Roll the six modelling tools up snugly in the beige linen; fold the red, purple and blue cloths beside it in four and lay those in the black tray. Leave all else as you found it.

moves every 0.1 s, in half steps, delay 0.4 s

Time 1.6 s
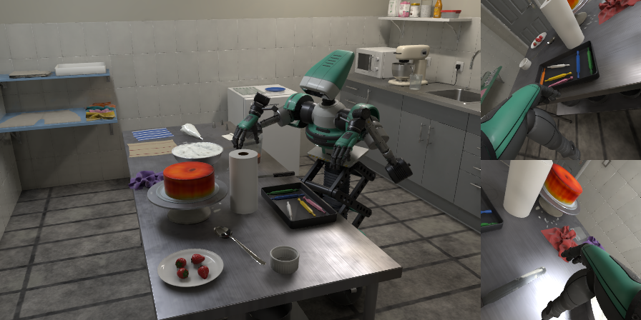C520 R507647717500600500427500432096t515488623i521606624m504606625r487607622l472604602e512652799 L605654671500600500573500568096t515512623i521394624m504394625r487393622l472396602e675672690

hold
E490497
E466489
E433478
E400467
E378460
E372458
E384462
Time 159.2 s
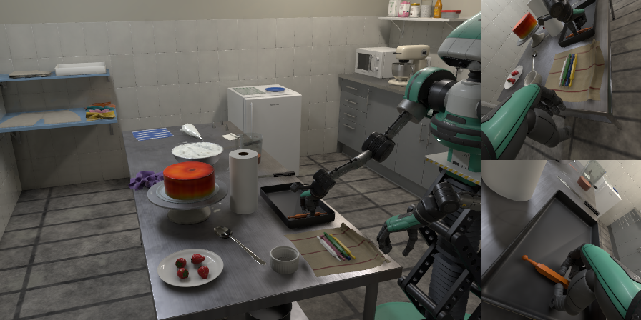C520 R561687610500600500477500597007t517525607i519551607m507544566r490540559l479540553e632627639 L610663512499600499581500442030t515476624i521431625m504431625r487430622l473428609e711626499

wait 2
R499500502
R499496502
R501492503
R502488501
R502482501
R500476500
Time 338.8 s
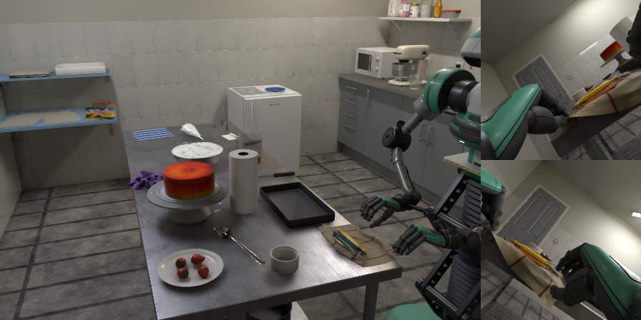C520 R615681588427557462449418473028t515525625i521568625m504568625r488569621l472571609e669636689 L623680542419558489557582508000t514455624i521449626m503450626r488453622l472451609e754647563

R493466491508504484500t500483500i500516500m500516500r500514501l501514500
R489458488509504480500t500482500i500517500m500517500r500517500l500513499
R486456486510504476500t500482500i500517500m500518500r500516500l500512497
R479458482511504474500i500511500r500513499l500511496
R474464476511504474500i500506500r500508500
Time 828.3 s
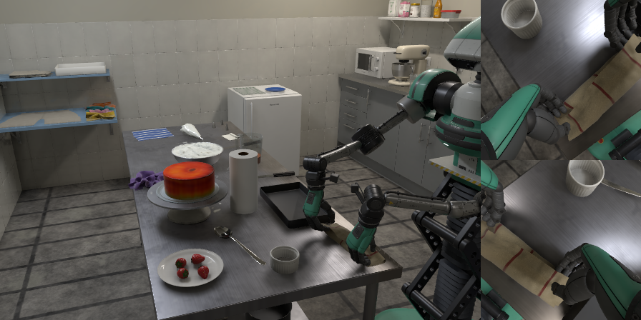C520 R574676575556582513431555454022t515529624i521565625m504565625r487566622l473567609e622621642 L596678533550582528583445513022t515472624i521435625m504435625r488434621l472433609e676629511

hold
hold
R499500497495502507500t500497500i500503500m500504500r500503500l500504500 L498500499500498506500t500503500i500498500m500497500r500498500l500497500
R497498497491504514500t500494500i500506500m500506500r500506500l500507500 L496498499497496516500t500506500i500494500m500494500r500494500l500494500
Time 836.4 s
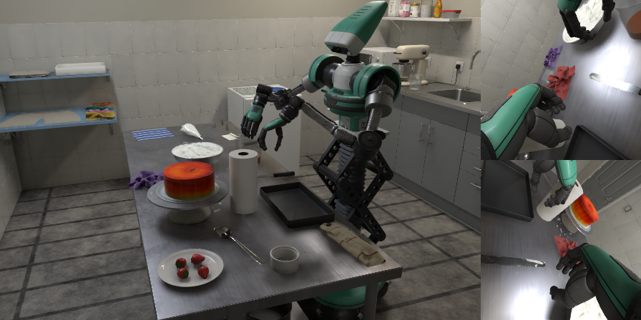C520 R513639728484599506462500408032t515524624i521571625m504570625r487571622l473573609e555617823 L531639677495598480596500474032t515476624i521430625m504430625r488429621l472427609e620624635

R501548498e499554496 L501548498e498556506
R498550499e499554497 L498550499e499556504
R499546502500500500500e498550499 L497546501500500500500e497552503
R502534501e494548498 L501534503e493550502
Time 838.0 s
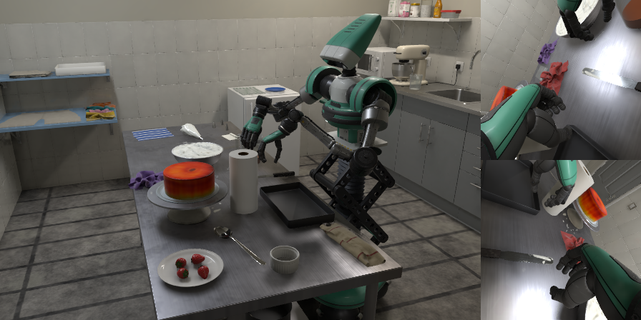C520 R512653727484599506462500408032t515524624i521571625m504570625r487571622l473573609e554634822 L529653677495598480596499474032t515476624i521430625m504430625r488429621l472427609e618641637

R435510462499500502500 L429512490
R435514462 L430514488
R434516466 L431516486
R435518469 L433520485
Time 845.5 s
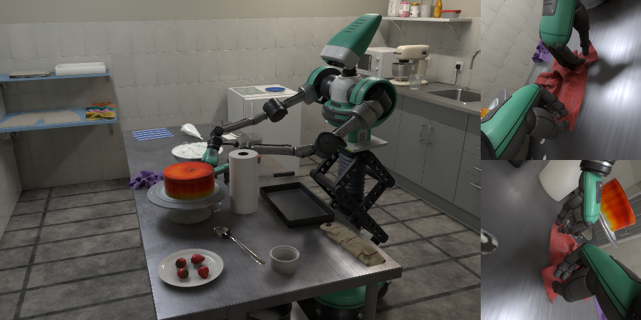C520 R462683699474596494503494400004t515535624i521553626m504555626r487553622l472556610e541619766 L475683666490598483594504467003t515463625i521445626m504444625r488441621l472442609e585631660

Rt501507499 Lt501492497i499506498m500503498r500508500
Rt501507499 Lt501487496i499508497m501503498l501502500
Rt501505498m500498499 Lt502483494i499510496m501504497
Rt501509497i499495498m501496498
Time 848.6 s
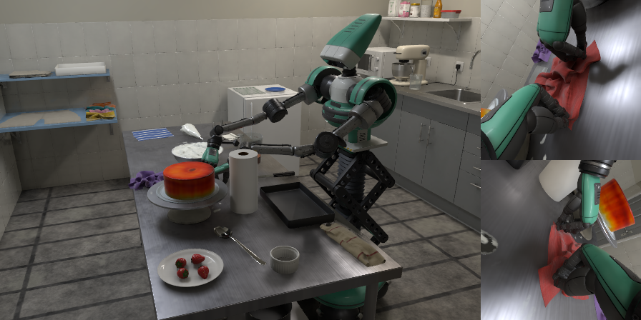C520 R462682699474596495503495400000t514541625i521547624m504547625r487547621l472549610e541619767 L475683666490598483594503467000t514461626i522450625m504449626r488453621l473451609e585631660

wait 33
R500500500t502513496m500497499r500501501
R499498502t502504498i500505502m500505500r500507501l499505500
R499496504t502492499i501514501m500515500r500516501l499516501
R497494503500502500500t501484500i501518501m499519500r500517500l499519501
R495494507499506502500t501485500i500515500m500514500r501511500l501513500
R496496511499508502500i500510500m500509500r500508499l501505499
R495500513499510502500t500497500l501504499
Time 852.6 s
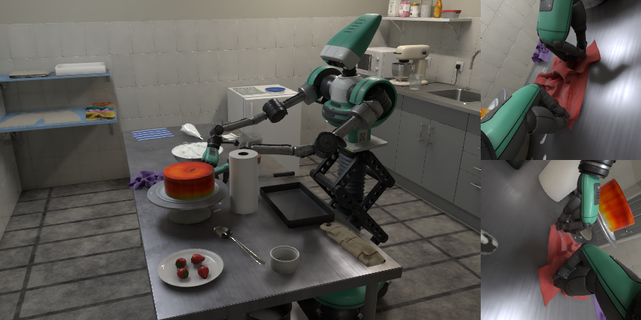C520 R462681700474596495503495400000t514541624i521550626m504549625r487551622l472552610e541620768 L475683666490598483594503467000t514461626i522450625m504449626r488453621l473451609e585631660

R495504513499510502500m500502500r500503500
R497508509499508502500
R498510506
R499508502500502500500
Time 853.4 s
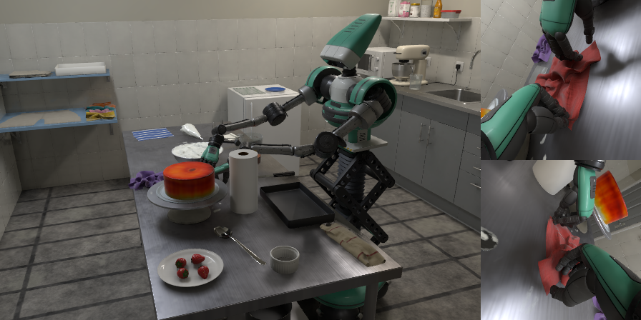C520 R461681704472596496494494400028t515525625i521568626m504568625r488569622l472571610e542626776 L475683666490598483594503467000t514461626i522450625m504449626r488453621l473451609e585631660

hold
hold
R498502499
R498506499
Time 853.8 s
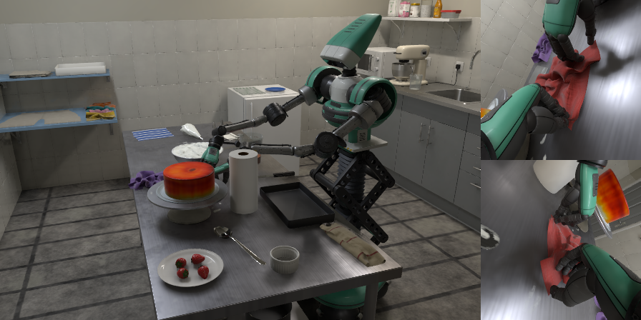C520 R461682704472596496494494400028t515525625i521568626m504568625r488569622l472571610e542627775 L475683666490598483594503467000t514461626i522450625m504449626r488453621l473451609e585631660

R496508499
R496510499
R496512499
R497512501
hold
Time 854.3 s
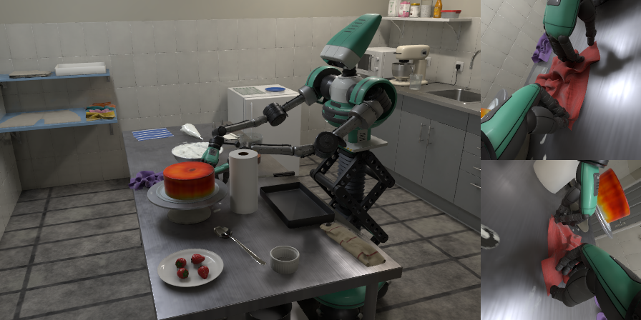C520 R461683704472596496494494400028t515525624i521568626m504568625r488569622l472571610e542626775 L475683666490598483594503467000t514460626i522450625m504449626r488453621l473451609e585631660

Rt501501500
hold
hold
Rt501505500i499494500m500495500r500495500l500494500
hold
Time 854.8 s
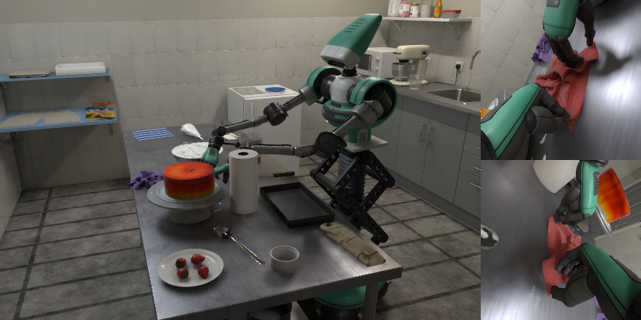C520 R461683703471596497494495400028t514525624i521568626m504568625r488569622l472571610e542626774 L475683666490598483594504467000t513460626i522450625m504450625r488453621l473451609e585631660

Ri500493500m500495500r500494500l501494500
Rt501505500i500493499m500495500r500494500l501494500
Rt501505500i500492499m500495500r500494500l500494500
Ri500492499m500495500r500494500l500494500
Rt501505500i500494500m500495500r500494500l500494500
Rt501505500i500495500m500495500r500494500l500494500
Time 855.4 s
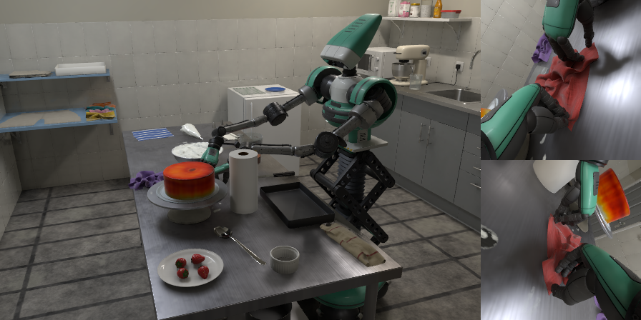C520 R461683703471596496494494400016t514530624i521562626m504561625r488561622l473562610e542626774 L475683666490598483594504467000t513460626i522450625m504450625r488453621l473451609e585631660

Rt501505500i500494500m500495500r500494500l500494500
R499514504t500505500i500493499m500494500r500494500l500494499
Rt500505500i501493498m500494500r500494500l500495499
Rt500505500m500494500
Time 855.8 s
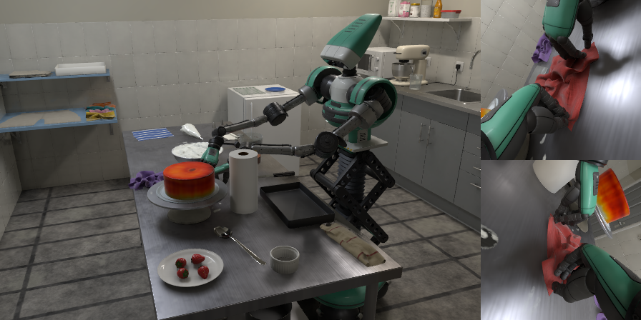C520 R461683703471596496494494400006t515535624i521555626m504556626r487554622l472556610e542626774 L475683666490598483594504467000t513460626i522450625m504450625r488453621l473451609e585631660

Rt500506500
Rt500507500
Rt500507499
Rt501506497i499497499m500497498
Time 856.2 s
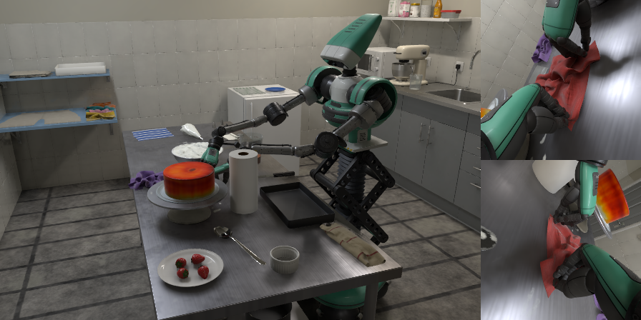C520 R461683703471596496494493400000t515539625i522550625m504549626r487547622l472549609e542626774 L475683666490598483594504467000t513460626i522450625m504450625r488453621l473451609e585631660

Rt501512496i499493498m501496498
Rt501515495i498491497
Rm501496498
Ri499492497
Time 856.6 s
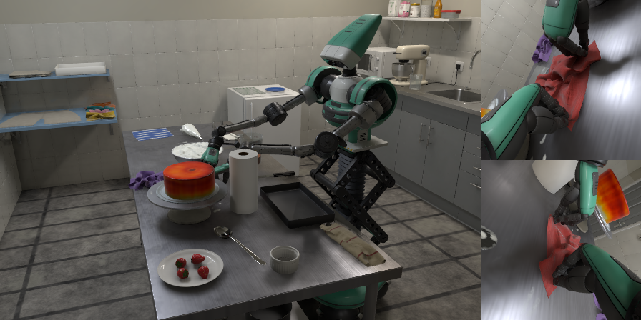C520 R461683703471596496494494400000t515542625i522551626m503548626r487547622l472549609e542626774 L475683666490598483594504467000t513460626i522450625m504450625r488453621l473451609e585631660

hold
R497512503 L499508496
R499510504 L499506496
R499506504 L499504496
R499500504 L499498497
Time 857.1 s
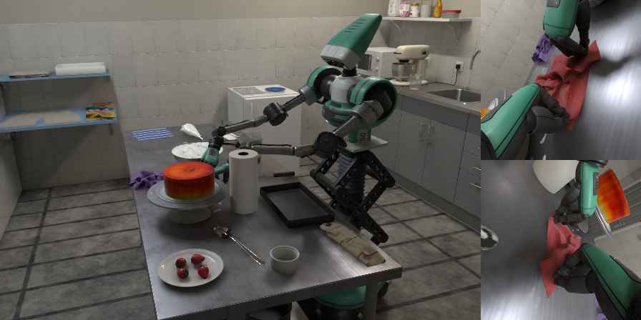C520 R461683703471596496494494400000t514543625i521550626m504548626r487547622l472549609e542626774 L475683666490598483594504467000t513460626i522450625m504450625r488453621l473451609e585631660

R499494504 L501494498
R500486500 L501488498
R503480499 L501484498t503488496i499506498m500501500
R504476501500502500500 L500480500t503491497i499505498
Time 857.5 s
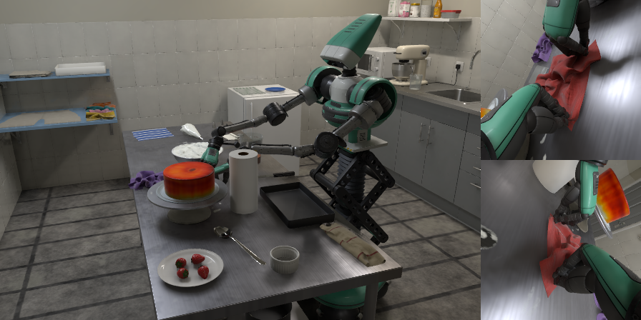C520 R460683703472596496494494400000t514543625i522550625m504548626r487547622l472549609e542626774 L475683666491598483594503467000t513460626i522450625m504450625r488453621l473451609e585631660

R509474505501504498500 L501480503
R514468507501508496500t501501499i499501500m500503499r500504500l500504500 L503478503
R520462509502512494500 L504476506
R525458513503514492500 L504472508
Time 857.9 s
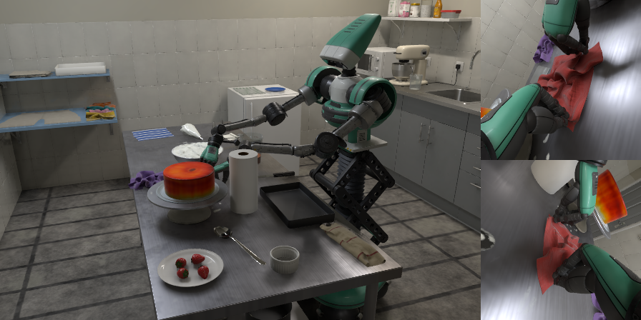C520 R461679703472596497493495400000t514543625i522550625m504548626r487547622l472549609e541626776 L475680666491598483594503467000t512460625i522451625m504451625r488453621l473451609e585631659

R530456517501516490500t501506498i500499499m500500499 L506472508
R530456517501516490500t502509497i500498499m500499499 L506470506
R530456517501516492500i500498499 L506472506
R531454515503518491500i500498499m500498500 L504472508
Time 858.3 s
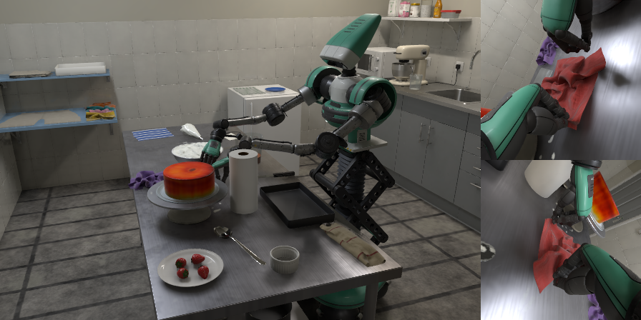C520 R465672705475597500485496401000t514540625i521550625m504550625r487550622l472553609e541628783 L476675667491598483594503467000t512460625i522451625m504451625r488453621l473451609e586631658

R527456514503516491500 L504474508
R524460511501514492500m500499500 L504474508
R518470510500510494500t502506499i500499500 L503480503
R512478508501508496500t502505499i499500500 L501486503
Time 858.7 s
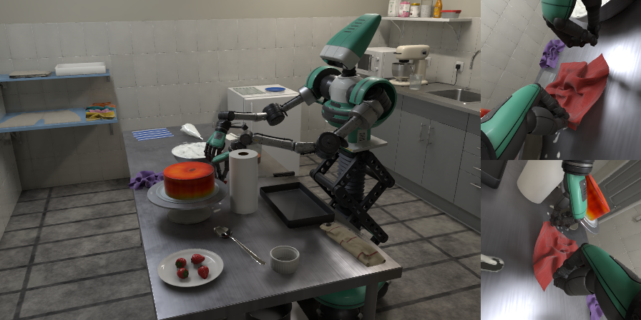C520 R471663709481598504473499404000t514541625i521549625m504550625r487550622l472553609e542630790 L477670668491598483594503467000t512460625i522451625m504451625r488453621l473451609e586631657

R507486505 Lm500501499
R503496503501502498500t502506498i500498499 L500498500
R500498500501500498500i500498499 L500498500
hold
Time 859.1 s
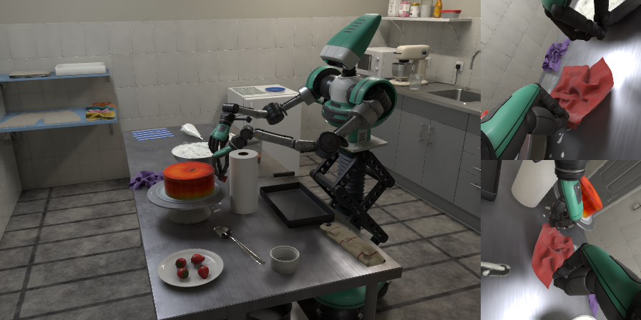C520 R475656712486599506464501407000t514541625i521550626m504550625r487550622l472553609e542629793 L477665669491598483594503467000t512460625i522451625m504451625r488453621l473451609e586630656

hold
Rt502507498 Lt504490498
Rt502508498
hold
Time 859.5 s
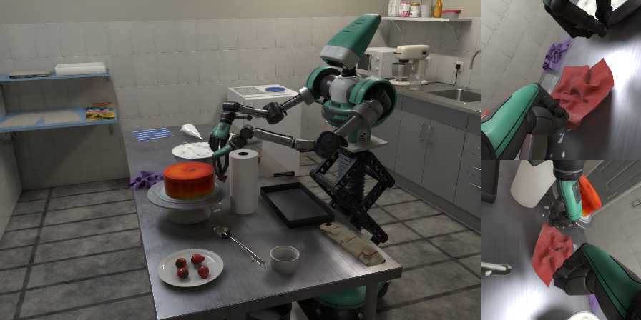C520 R476655712487599506464501407000t514541625i521549625m504550625r487550622l472553609e541629793 L477665669491598483594503467000t511460625i522451625m504450625r488453621l473451609e586630656

hold
Rt502507498
Rt502506498
hold
Rt502507498
hold
Rt502508498
hold
Rt502507498
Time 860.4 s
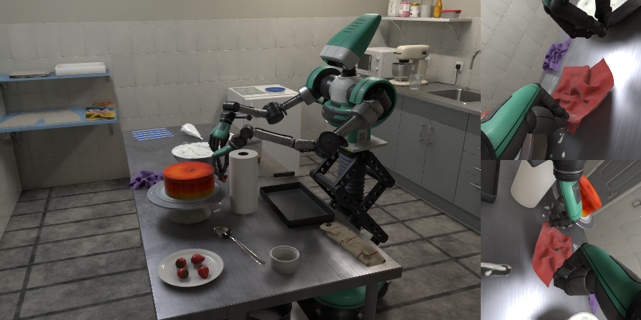C520 R476655712487599506464501407000t513541625i521549625m504550625r487550622l472553609e541629793 L477665669491598483594503467000t511460626i522451625m504450625r488453621l473451609e586630656

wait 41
R502492501 L500492500
R502478501e503482499 L500478500e502484507
R500460500e506466494 L500460500499500502500e504466514
R500446500499500502500e510454491 L501446503e503452516
R504448501e510454491 L504448501e502452513
R502452501e509456493 L502452501e502452513
R500460500e509456493 L500458500e502454513
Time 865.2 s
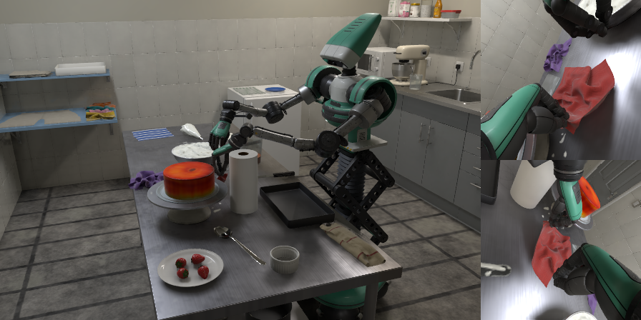C520 R475649712487599506464501407000t513541625i521549625m504550625r487550622l472553609e542625792 L477659669490598482594504467000t511460626i522451625m504450625r488453621l473451609e586627657

R500462500e508456494 L500462500e502454511
R500460500e506456494 L500460500e500454511
R501458498e507456492 L500460500e500454511
R501462498e507458492 L502464501e500456513
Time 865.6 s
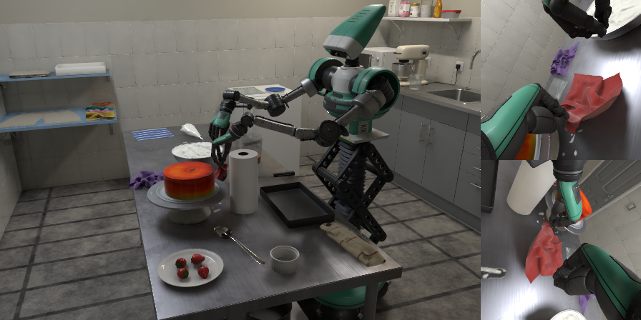C520 R476639712486599506464501407000t513541625i521549625m504550625r487550622l472553609e544616790 L477649669490598482594504467000t511460626i522451625m504450625r488453621l473451609e586616660

R500472500e509462493 L500472500e502458513
R500488500501500498500e508478494 L500486500e500474511
Re504494495
hold
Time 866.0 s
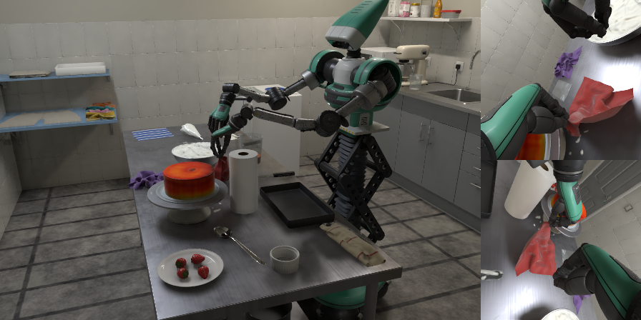C520 R476632712486599506464501407000t513541625i521549625m504550625r487550622l472553609e545607789 L477642669490598482594504467000t511460626i522451625m504450625r488453621l473451609e587607663

hold
hold
hold
hold
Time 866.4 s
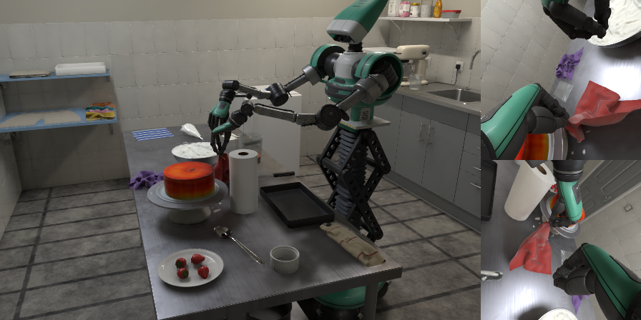C520 R476631712487599506464501407000t513541625i521549625m504550625r487550622l472553609e546604788 L477640669490598482594504467000t511460626i522451625m504450625r488453621l473451609e587604664

hold
hold
L500500500501500498500
hold
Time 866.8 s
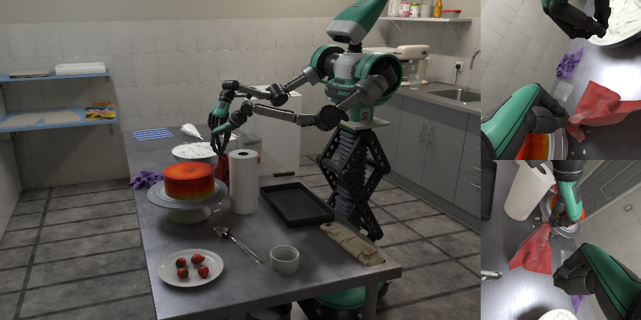C520 R476630712487599506464501407000t513541625i521549625m504550625r487550622l472553609e546604788 L477640669490598482594504467000t511460626i522451625m504450625r488453621l473451609e587604664

hold
hold
hold
hold
hold
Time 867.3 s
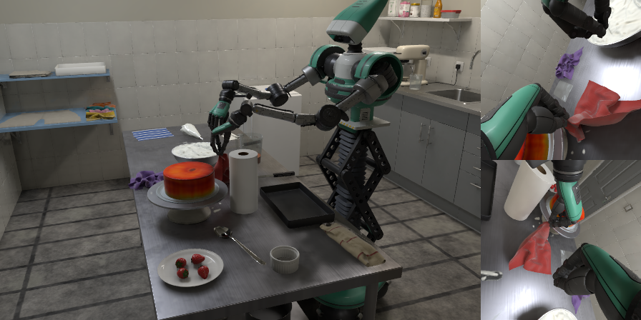C520 R476630712487599506464501407000t513541625i521549625m504550625r487550622l472553609e546604788 L477640669491598483594503467000t511460626i522451625m504450625r488453621l473451609e587603664

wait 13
R503498503498502499500 L502494501
R504498506495504496500t502502499i500504501m500503500r500504500l500504501 L502488501
R507496509493506491500t502490500i501514501m500514501r499514501l499514502 L504480501
R511492512492508487500t502480500i501524501m500526502r500526501l499521501 L507472505
R514488514489510483500t501477500i500521500m500518500r500519500l501521499 L509466505
R516488516488512481500i500515499m500512499r501509499 L509462503
R515488518486512480500m500505499r500505499 L509458503
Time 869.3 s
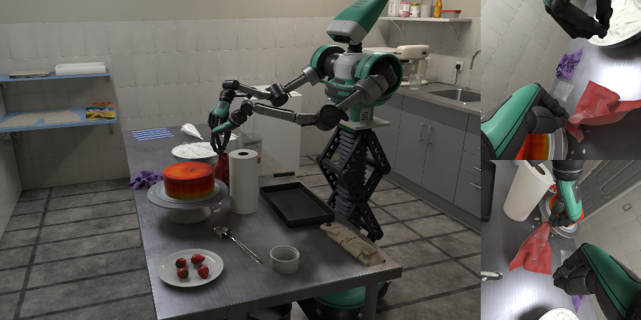C520 R476630712489599504463500407000t514541625i521551626m504552625r487553622l472555609e546605789 L477639669491598483594503467000t511460626i522451625m504450625r488453621l473451609e587603664

R515488518486512480500i500503499 L509458503
R515488518486514478500 L509458503e501490485
R515488518488514479500 L511460504e501484479
R517490519488514479500 L511460504e500484481
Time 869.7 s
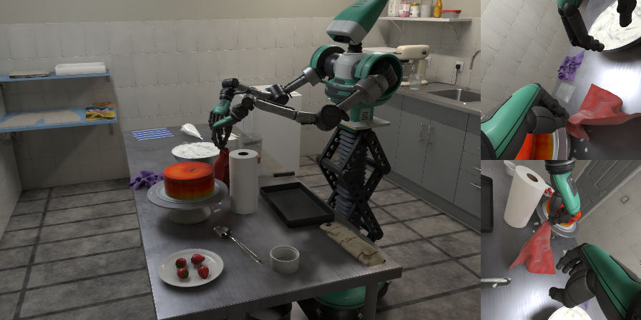C520 R480628715501600496455497411041t515518625i521575626m504574625r487574622l472578609e547606792 L479632670491598483594503467000t511460626i522451625m504450625r488453621l473451609e587603662

R517490517486512480500 L511460504e500488487
R517492519486512480500 L509460505e499484485
R517490519486512480500 L509458505e498478480
R517490517486514478500 L509456503e497478484
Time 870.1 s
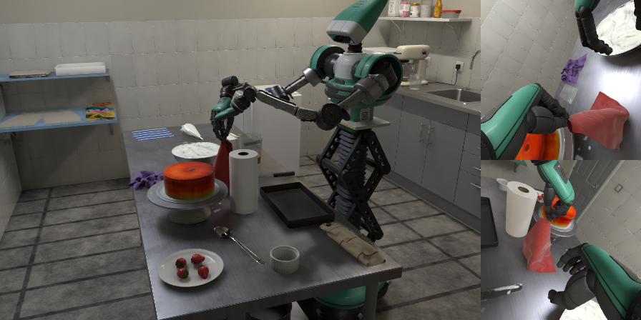C520 R483626718515598486446497416045t515517625i521576625m504576626r487578622l472579609e549609795 L481623671491598482594503467000t511459626i522451625m504450625r488453621l473451609e587600659

R516490516486514478500 L511458504
R516490516486512480500 L510456501
R516492516488512481500 L510458501
R516492514488512481500 L514462503
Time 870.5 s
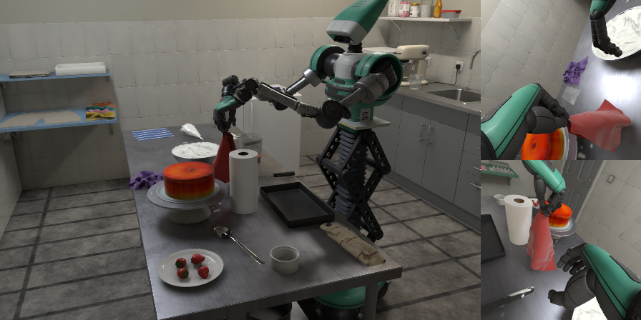C520 R487624722527593474438496421045t515517625i521576625m504576626r487578622l472579609e552612798 L483615672491598482594503467000t511459625i522451625m504450625r488453621l473451609e587597655

R514494514485512482500 L517462506
R514496509484510486500 L521466505
R514500507483508488500 L523466506
R513500505482508490500 L527468507t503490497
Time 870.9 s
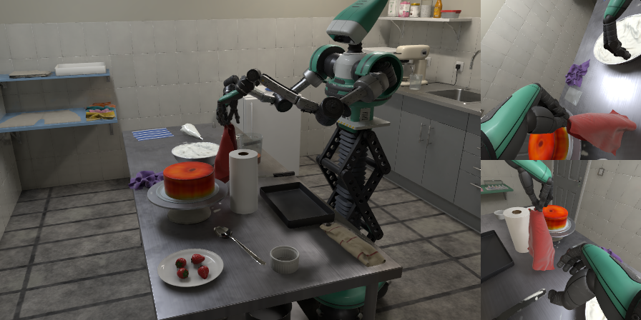C520 R491622724537585462431498428045t515517625i521576625m504576626r487578622l472579609e555615801 L485606672491598483594503467000t511459625i522451625m504450625r488453621l473451609e586594654

R511500506484510490500 L529468508t504489497i499504499
R511500506484510490500 L530470506t503499499i500497501m501500500r500496500l500496500
R511500506483508488500 L528468506
R511500504483508488500 L526468505t503497499i499500500m500501500
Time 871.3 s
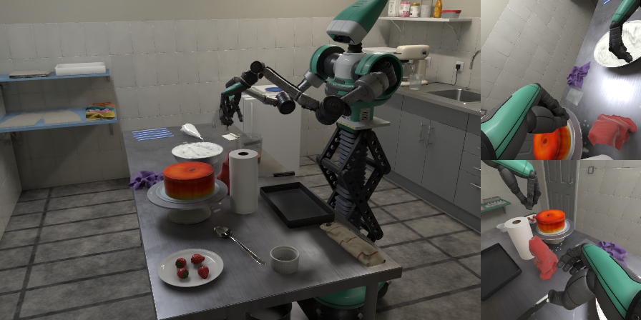C520 R494621726542576450425497433045t515517625i521576625m504576626r487578622l472579609e560619803 L490599674491598482594503467000t512458625i521453625m504449625r488453621l473451609e587593653

R511500504484508490500 L526468505t503492498i499502499m500502499
R511500504484508490500 L528468506i500503499
R512500502482510490500 L528468506t503494498i500502499m500502499
R511500504482510490500 L528468504t503494498
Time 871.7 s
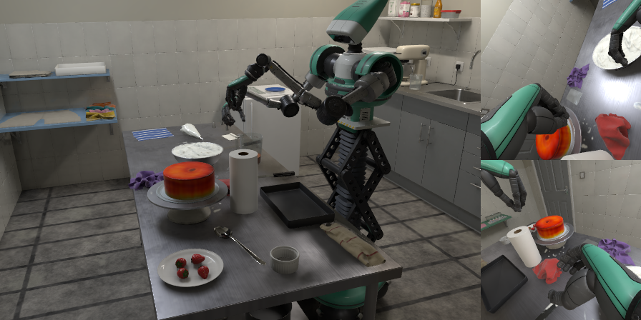C520 R496620727544566439421496439045t515517625i521576625m504577626r487578622l472579609e565623804 L496592675490598483594503467000t513459625i521450626m504449626r488449621l473448609e587593651

R513500505482508490500 L530468504
R513502505484508490500 L528468506t503492498i500504499m500503499
R513500505484508490500 L525468507500500500500t503492497
R513500505482508490500 L525468507t503493498m500502499
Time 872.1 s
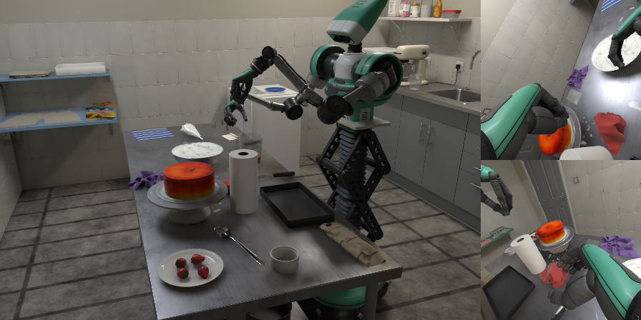C520 R498620727544554428416495445045t515517625i521576625m504577626r487578622l472579609e571628804 L501586676490598483594503467000t513458625i521450625m504449626r488449621l473447609e588591650

R513502505483510488500 L527468507t502496499i499502499
R514502503483510488500 L528468506t502496499
R514500503484508490500 L528468504t502496499
R515500501484508490500 L528468506m500501500e503480486
